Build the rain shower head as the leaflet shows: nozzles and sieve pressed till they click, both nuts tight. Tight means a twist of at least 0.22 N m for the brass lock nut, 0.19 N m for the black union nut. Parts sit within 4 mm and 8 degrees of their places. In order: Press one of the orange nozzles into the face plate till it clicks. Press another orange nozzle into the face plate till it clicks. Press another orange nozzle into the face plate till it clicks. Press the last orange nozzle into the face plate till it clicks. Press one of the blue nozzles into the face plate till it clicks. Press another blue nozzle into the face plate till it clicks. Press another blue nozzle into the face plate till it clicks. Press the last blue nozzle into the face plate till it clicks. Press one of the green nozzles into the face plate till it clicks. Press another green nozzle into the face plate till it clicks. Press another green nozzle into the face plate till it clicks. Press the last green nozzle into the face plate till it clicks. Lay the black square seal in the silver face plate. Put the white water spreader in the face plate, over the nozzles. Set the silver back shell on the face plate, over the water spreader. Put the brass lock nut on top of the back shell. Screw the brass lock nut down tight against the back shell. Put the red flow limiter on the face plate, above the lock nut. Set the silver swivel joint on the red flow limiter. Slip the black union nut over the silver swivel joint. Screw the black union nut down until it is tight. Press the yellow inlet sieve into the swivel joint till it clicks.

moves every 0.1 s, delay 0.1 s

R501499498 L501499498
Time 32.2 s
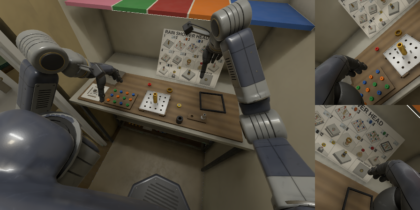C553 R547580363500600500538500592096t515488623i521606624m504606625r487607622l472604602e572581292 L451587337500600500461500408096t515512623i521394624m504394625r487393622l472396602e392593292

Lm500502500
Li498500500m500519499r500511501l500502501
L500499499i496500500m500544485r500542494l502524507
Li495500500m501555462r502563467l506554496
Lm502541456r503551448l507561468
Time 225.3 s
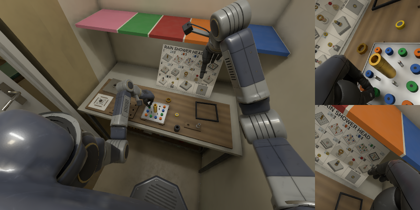C553 R548583365500600500538500592096t515488623i521606624m504606625r487607622l472604602e573584294 L483663375500600500413500450000t514457624i517448625m506456564r490459557l479460552e455633291

Lr499499499l500499499
L500501499r500499499
L500504498
L500506498i503517493r500499500
L499507498
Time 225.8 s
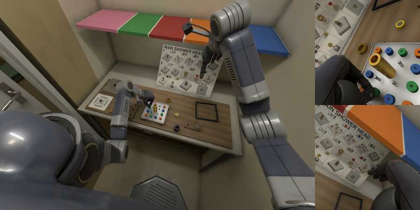C553 R548583365500600500538500592096t515488623i521606624m504606625r487607622l472604602e573584294 L483663375500600501413501450000t514457624i517448625m506455563r490457556l478458551e455633291

hold
hold
L500507496
hold
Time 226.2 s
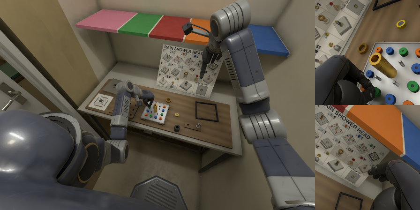C553 R548580362500600500539500592096t515488623i521606624m504606625r487607622l472604602e573581291 L484660372501600501414501450000t514457624i519449626m506455563r490457556l478458551e455630288

hold
hold
hold
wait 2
L500501498500500500500
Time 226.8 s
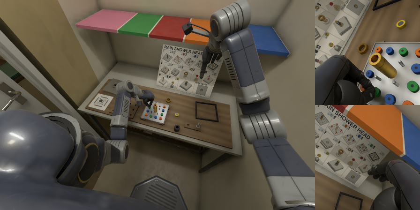C553 R548580362500600500539500592096t515488623i521606624m504606625r487607622l472604602e573581291 L484660372501600501414501450000t514457624i519449626m506455563r490457556l478458551e455630288

L500502498499500501500
L500501498
L500499498
L500495498
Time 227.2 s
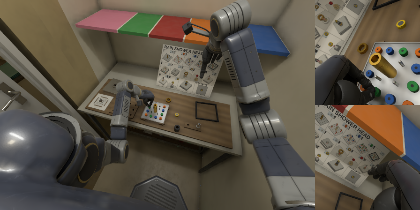C553 R548583365500600500538500592096t515488623i521606624m504606625r487607622l472604602e573584294 L483663375500600500414500449000t514457624i519449626m506455563r490457556l478458551e455633291

L501491498
L501488499
L501488499
hold
